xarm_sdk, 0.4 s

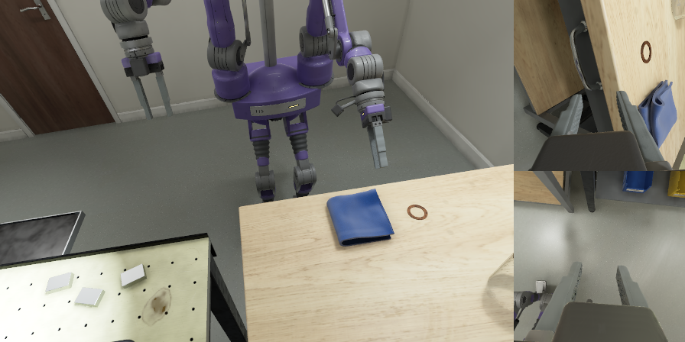R 417 -345 309, 26 0 -97, 0 -100 0, 40. L 572 180 165, 74 -1 -67, 67 -15 73, 40. Camera 1061 -115 682, -71 -1 -70, 10 99 -12
right.set_servo_cartesian([416.6, -345.2, 309.0, 179.9, -15.1, 0.2])
right.set_gripper_position(429)
left.set_servo_cartesian([572.1, 180.0, 164.6, 132.6, -5.9, 83.9])
left.set_gripper_position(422)

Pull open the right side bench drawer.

right.set_servo_cartesian([417.3, -345.0, 308.8, 179.9, -15.1, 0.2])
left.set_servo_cartesian([584.9, 203.9, 90.6, 126.5, -0.5, 89.8])
